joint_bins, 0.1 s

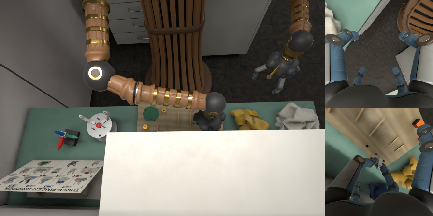R joints 6 72 -99 87 72 -80 -7, 594 156 125, 0 0 -100, -1 100 0, 8, tips 0 -15 178, 127 0 170, 0 13 178, -123 0 173. L joints -59 -55 67 130 50 -97 104, 340 500 109, 0 0 -100, -1 -100 0, 150, tips 0 85 179, 85 0 179, 0 -84 179, -84 0 179. Torso joints 498. Base. Camera 861 50 1125, -33 -10 -94, -1 99 -10

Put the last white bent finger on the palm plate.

128 128 128 128 128 128 128 0 128 128 128 128 128 128 128 128 128 128 128 128 128 128 128 128 128 128 128 196 128 128 128 128 128 128 128 128 128 128 128 128 128 128 128 128
